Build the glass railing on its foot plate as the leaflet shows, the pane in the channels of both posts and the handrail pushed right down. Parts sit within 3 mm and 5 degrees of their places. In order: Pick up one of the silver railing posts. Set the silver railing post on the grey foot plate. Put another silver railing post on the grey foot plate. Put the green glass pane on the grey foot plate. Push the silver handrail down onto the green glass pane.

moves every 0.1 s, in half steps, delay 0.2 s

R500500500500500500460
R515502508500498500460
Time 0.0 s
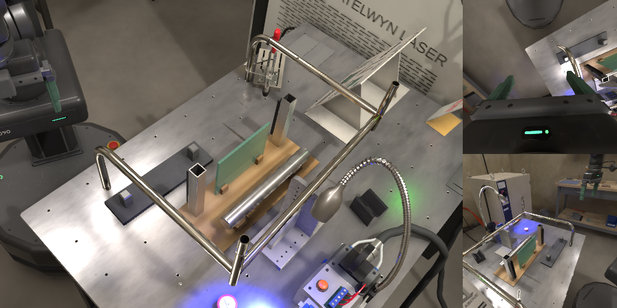C554 R426652365500600500591500541110e388566445

R540508518500496500460
R568512531500494500460
R589516539500492500478
R597520542500492500500
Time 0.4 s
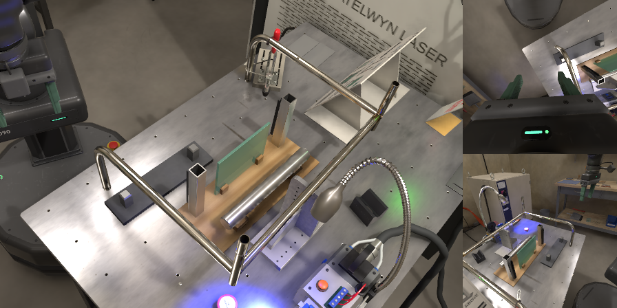C554 R431654368500600500591500543070e389566445

R598520544501490499500
R600518545500490497500
R600518545500490497500
R600520545501490499500
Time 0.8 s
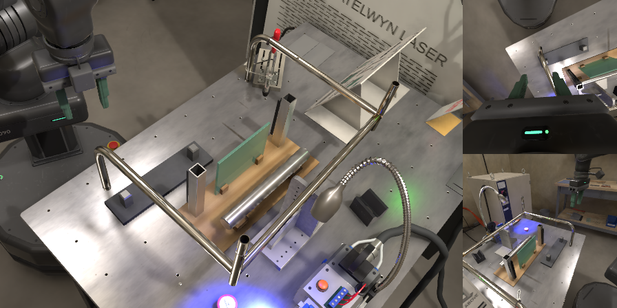C554 R452658377499600500587501549052e394566442

R601520544501492499500
R601520544500492500500
R600518545499490499500
R598518544500490497500
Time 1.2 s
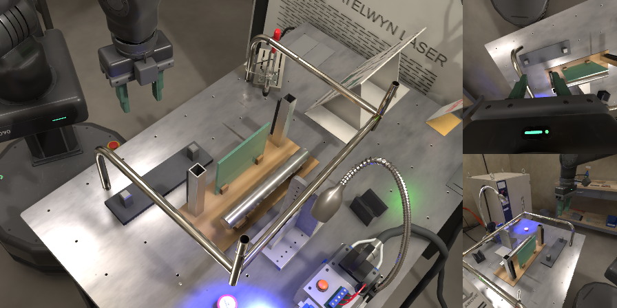C554 R477663387499600500584501555052e409568438

R598518544501490499500
R600520542501490499500
R600520542501490499500
R598518544500492497500
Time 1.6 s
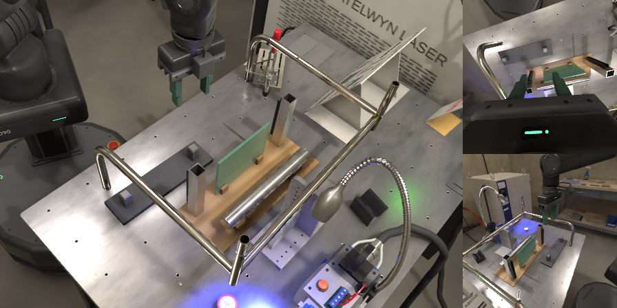C554 R496666396499600500580501560052e420572437

R598518544500492497500
R598518544501490499500
R597518542500490500500
R597518542499490499500
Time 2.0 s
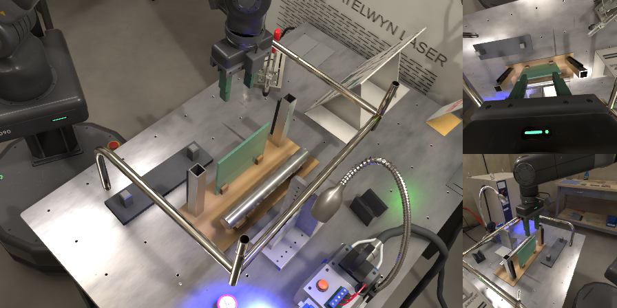C554 R521671407499600500575500566052e440581438

R597518545500490497500
R586516539501492499500
R566514529501494499500
R539508519
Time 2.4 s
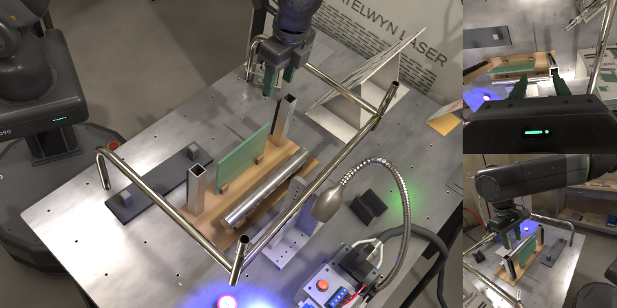C554 R540675415499600500570501571052e453589441

R514500509
hold
R497498500
hold
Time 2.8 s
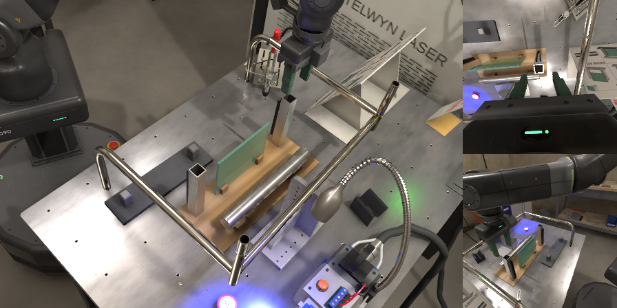C554 R547676418500600500569500572052e460596442

hold
hold
R494496500
hold
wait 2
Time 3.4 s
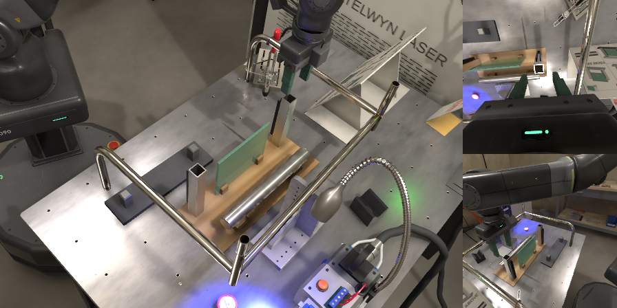C554 R547676418500600500569500572052e460595442

R499524501
R499550501499498501500
R497572500
R496580501
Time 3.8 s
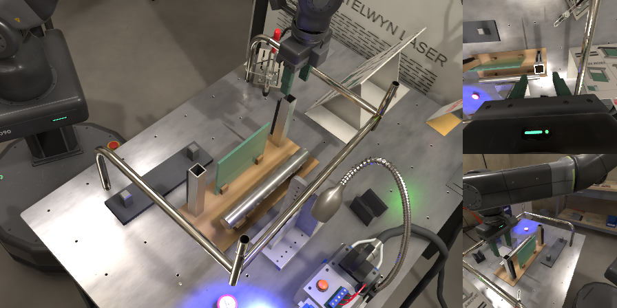C554 R547680418500600500569500572052e461597442

R496566501
R497544500
R497520500
hold
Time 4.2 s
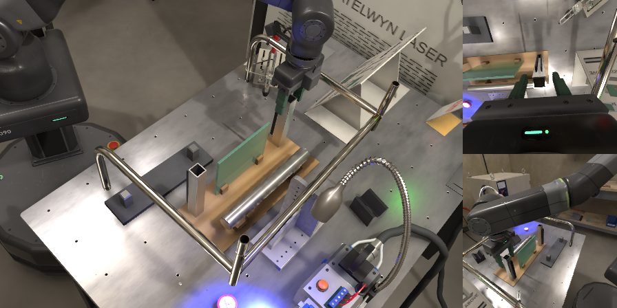C554 R547695418499600500568501573052e465601442

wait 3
R499498501500500500460
R499498501500500500460
R497498500499500499460
R497498500
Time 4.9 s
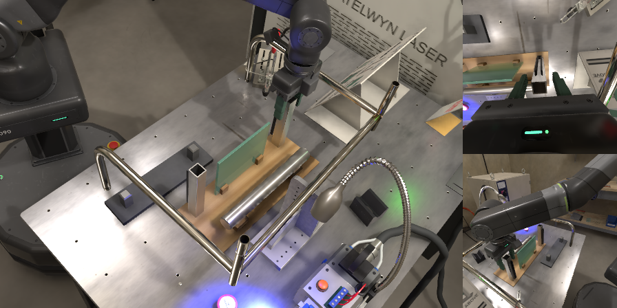C554 R547697418499600500568501573052e465601442

hold
R497498500500500500469
hold
hold
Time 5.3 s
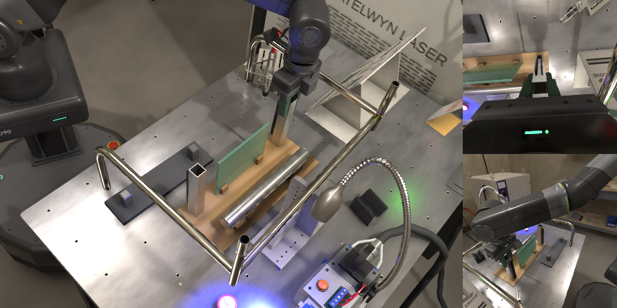C554 R547697418500600499568501573025e465601442

R497484500
R499460501
R490446501501496499500
R475448499501488499500
R462460497500478500500
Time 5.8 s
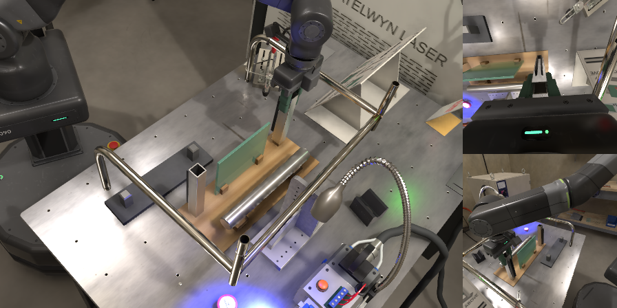C554 R546691418500600500568500574025e463598442

R456474499500468500500
R455486498501464501500
R455488498501462501500
R455488495500462500500
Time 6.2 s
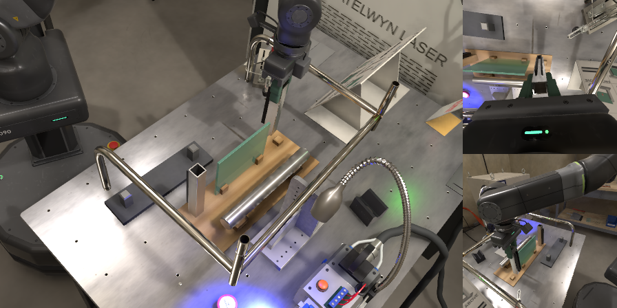C554 R537685417500600500550500587025e455591442

R454488493500462500500
R454490488500460500500
R454492485501460501500
R457492482501462501500
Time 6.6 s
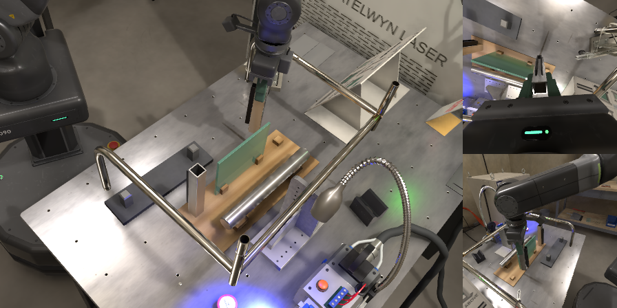C554 R529683416500600500526500596025e450587442

R459492481501462499500
R459494478501462499500
R459494478500462500500
R460494477500462500500
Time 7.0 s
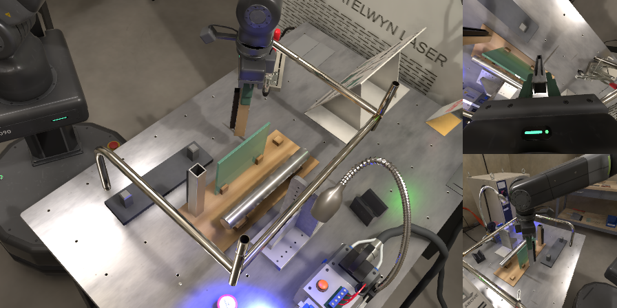C554 R519682411500600502493498600025e442582440

R460494474500462500500
R460496474500462500500
R462496472501460501500
R462494472500460500500
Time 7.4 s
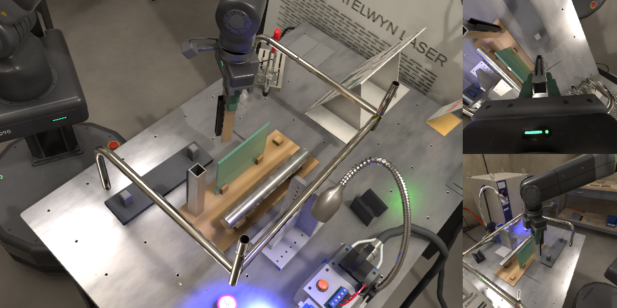C554 R512682406500600502468498595025e438579438

R462496472500462500500
R465496473500464500500
R468498473500464500500
R474498480500472500500
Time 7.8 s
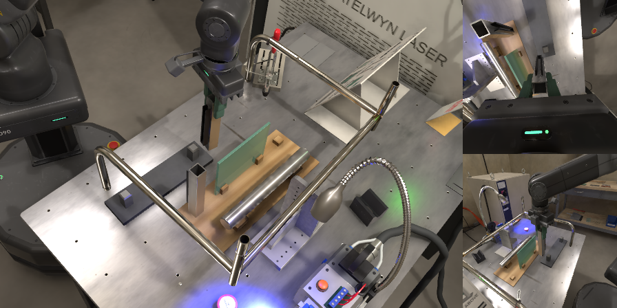C554 R504682400499600502442498581025e433577436

hold
R496496498
hold
hold
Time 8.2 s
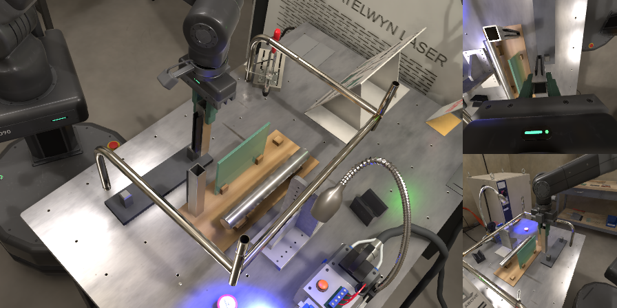C554 R500682397498600502430498571025e431576435

R487498512
R478500523501500499500
R476502524
R479508519
R487510512
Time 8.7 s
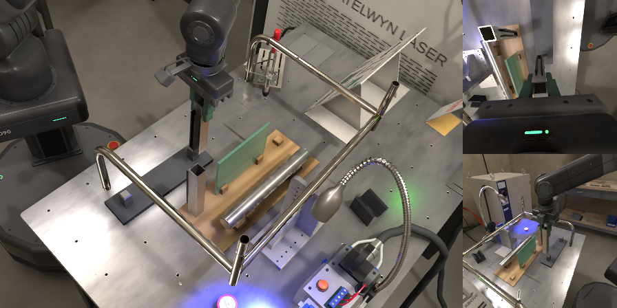C554 R498682399499600502430498571025e429575436

R493510507
R494512503
R497514500
R497516500
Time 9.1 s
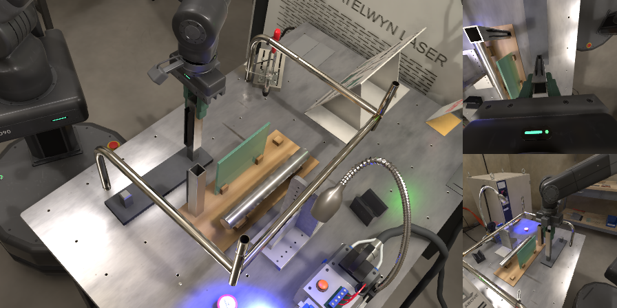C554 R495685402499600502430498571025e428575437

R499520501
R497526503
R496528501
R497524500
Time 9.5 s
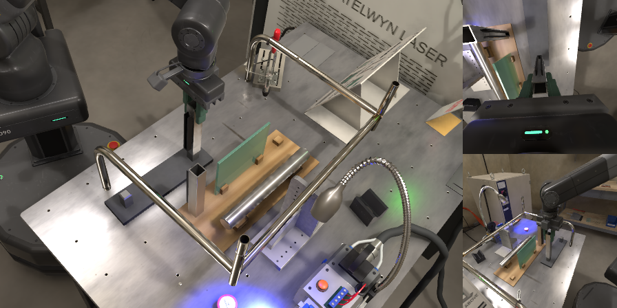C554 R495690402499600502430498571025e431576436

R497520500
R497516500
R499510501
R499504501
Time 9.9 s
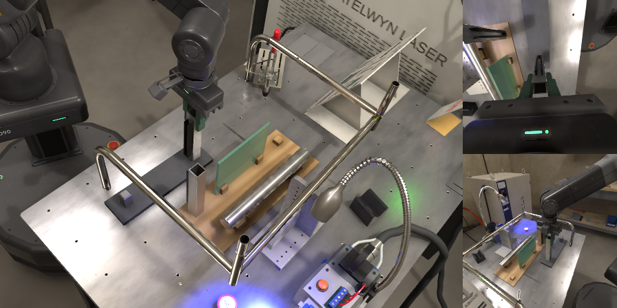C554 R495695402499600502430498571025e433577435

hold
hold
hold
R497504503
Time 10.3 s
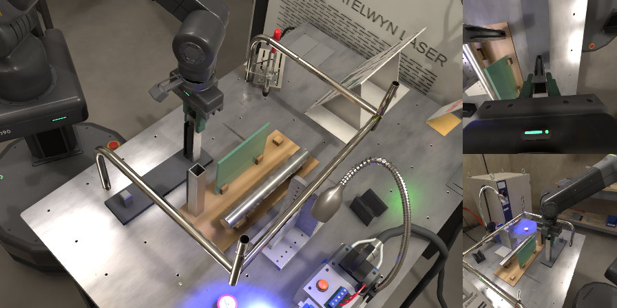C554 R495696402499600502430498571025e434578435

R505502512
R511498525501496499500
R525498542503494497500
R534498556503494497500
R536498559503494497500
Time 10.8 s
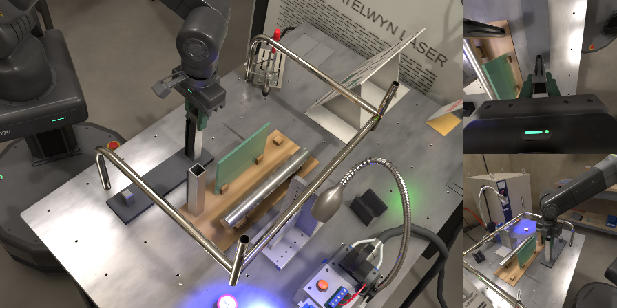C554 R497696405498600501429498570025e434578436

R534498556503494497500
R529498547
R521498535503496497500
R510498520
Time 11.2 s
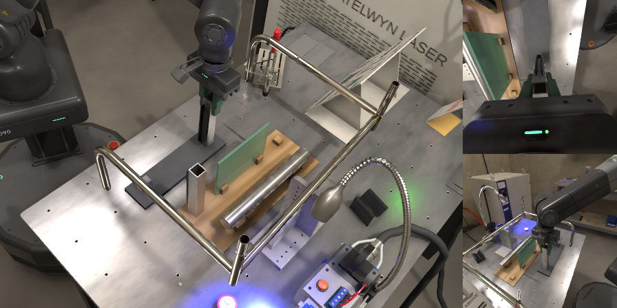C554 R504696416498600501426498567025e437579441

hold
R501498504
hold
hold
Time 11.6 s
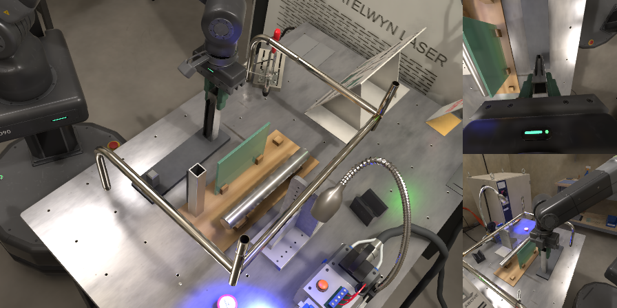C554 R506696419498600501425498566025e438579443

R501498504503500497527
hold
hold
hold
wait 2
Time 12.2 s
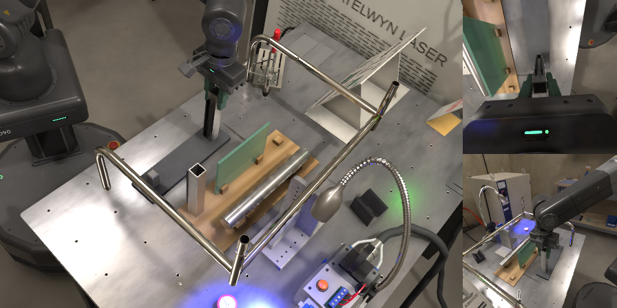C554 R506696420499600501425498566048e438579443

hold
R497498500
hold
hold
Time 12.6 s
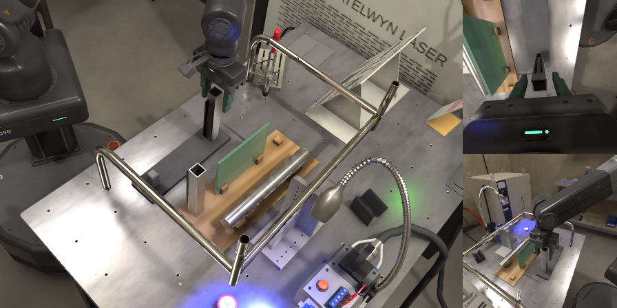C554 R506696420499600502425498566052e438579443

hold
R497472500
R497446500500502500500
R499440499500512500500
R499450496500524500500
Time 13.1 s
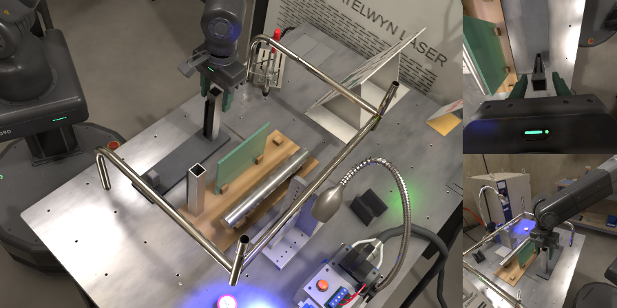C554 R506692419499600502425498566052e435577443

R497462481500534500500
R495472470500538500500
R492480461499538501500
R492488459499538501500
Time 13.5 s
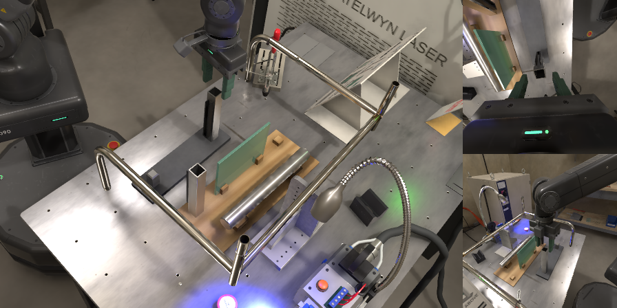C554 R506682417500600502439498580052e431576442

R493492456500538500500
R493496456500538500500
R493498456499538501500
R491500457499538501500
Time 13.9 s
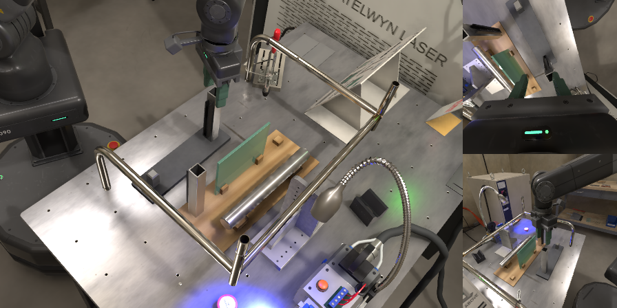C554 R505679408500600502465498594052e430576439

R490500456500538500500
R491500454499538499500
R493502456497538500500
R491502457499538501500
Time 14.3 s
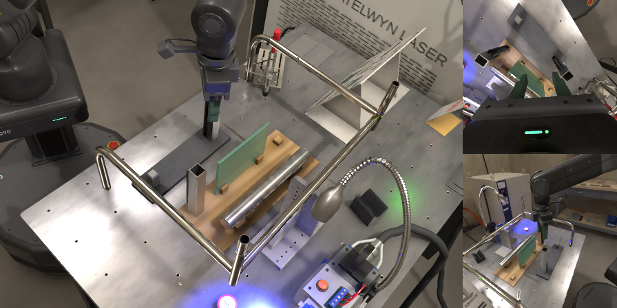C554 R503680399500600502490498599052e431576436

R491502457500538500500
R491502457500540500500
R491502457500538500500
R491502457499538501500
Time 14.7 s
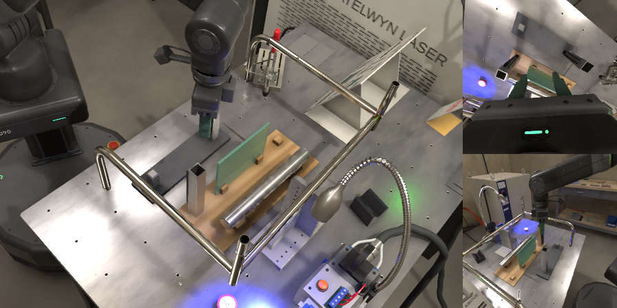C554 R502680388500600501522499597052e433578431

R490502456497538500500
R491502457499538499500
R491502457500538500500
R491504457499536501500
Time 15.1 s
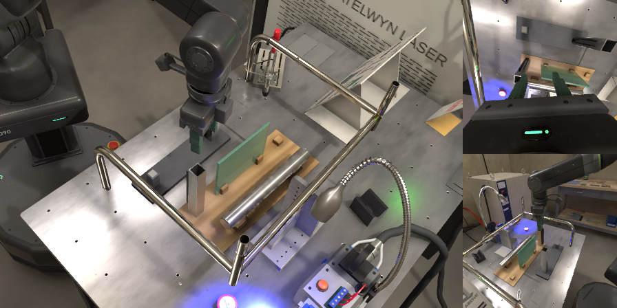C554 R500681380500600501546500589052e434579427

R490504456499526501500
R491502460500514500500
R493500474
hold
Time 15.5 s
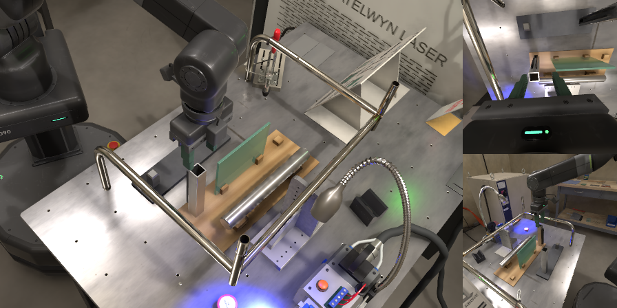C554 R499682370499600500567500574052e435581422

R497498503499500499500
hold
hold
R497516500
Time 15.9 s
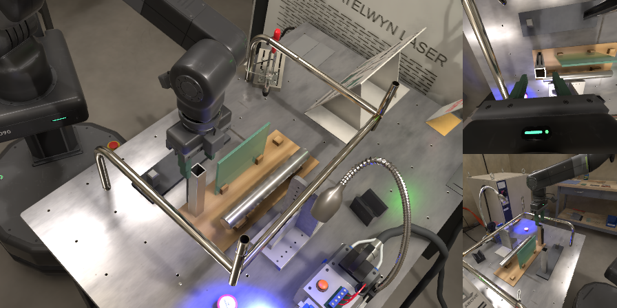C554 R498682367500600500569500573052e436582421

R497536500
R499552501
R499554501
R497546503
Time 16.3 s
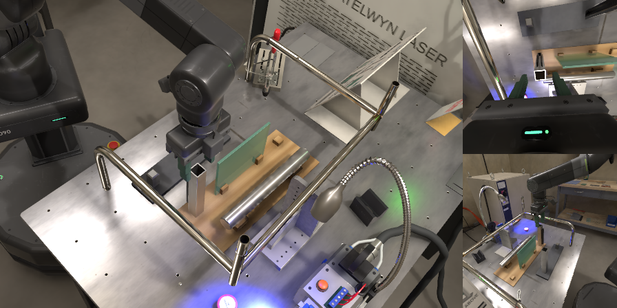C554 R498687367500600500569500573052e437583420

R497528500
R497512500
hold
R497498503
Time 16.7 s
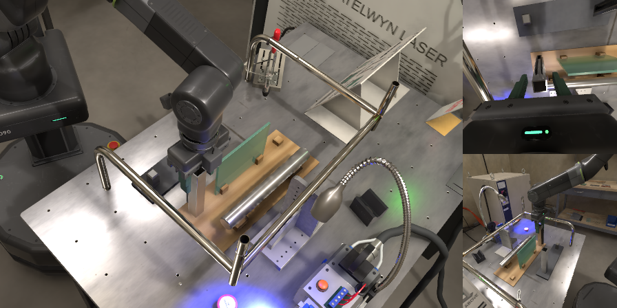C554 R498696367500600500569500573052e441586418

hold
hold
hold
R497498500500500500460
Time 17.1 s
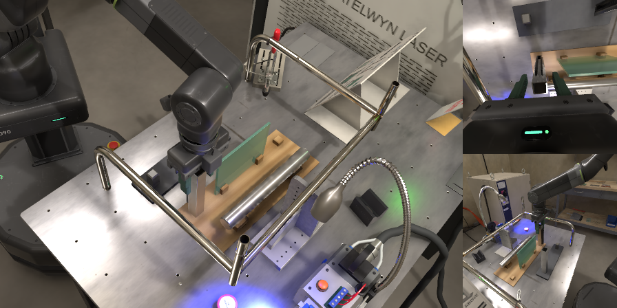C554 R498697367500600500569500573052e441586418

R497498500500500500460
R497498500500500500460
hold
R497498503500500500460
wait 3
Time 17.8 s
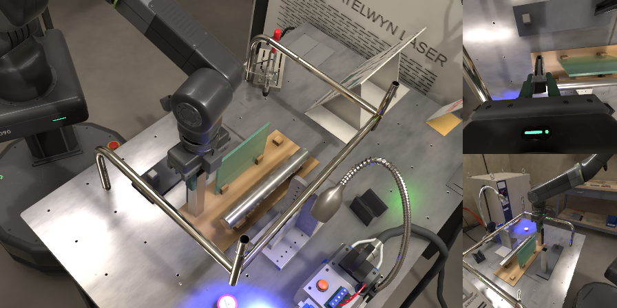C554 R498697367500600500569500573025e441586418

R497484500
R497460500
R497448500500508500500
R499452501500524500500
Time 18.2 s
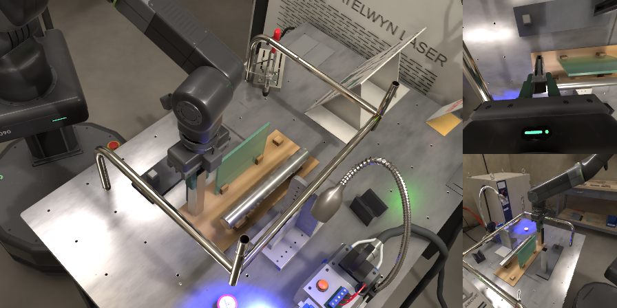C554 R498695367500600500569500573025e441586418

R499460501500534500500
R499464501500536500500
R496464501500536500500
R494464503500538500500
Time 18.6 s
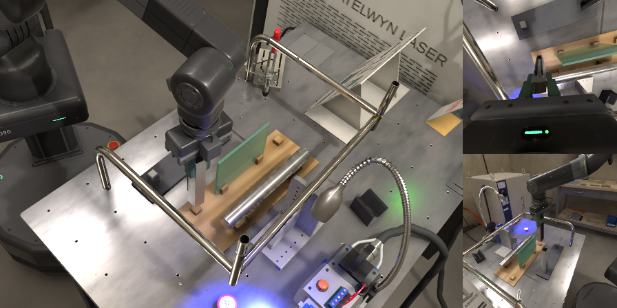C554 R498685367499600500583500556025e437583420

R493466504500538500500
R491468505499536501500
R487468506499536501500
R484468509500536500500
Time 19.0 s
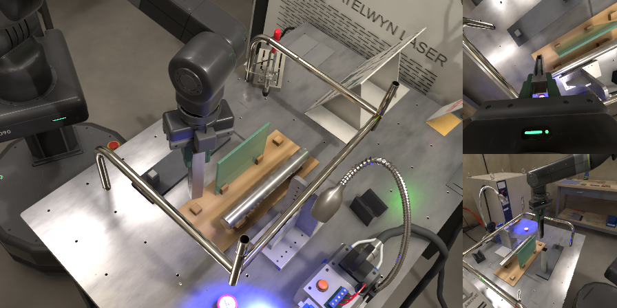C554 R498679367499600501594501534025e434581421

R478476512500536500500
R472484514500536500500
R469492517500536500500
R471498515500538500500
